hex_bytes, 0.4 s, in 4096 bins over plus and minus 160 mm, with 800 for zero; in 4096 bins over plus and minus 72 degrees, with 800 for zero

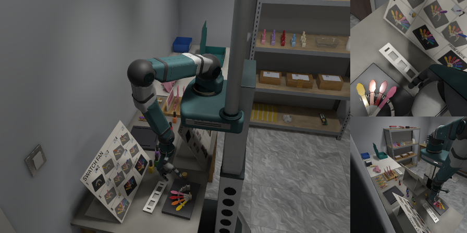R -37 1063 931, 56 80 -21, -76 59 26, 48, tips 15 5 125, 15 92 125, 7 44 75. Base. Camera 1193, -2 60 80, 100 3 0

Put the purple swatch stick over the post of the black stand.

5619A56AC7DA8B98C3C1B8018C4801800738808800800800800800800
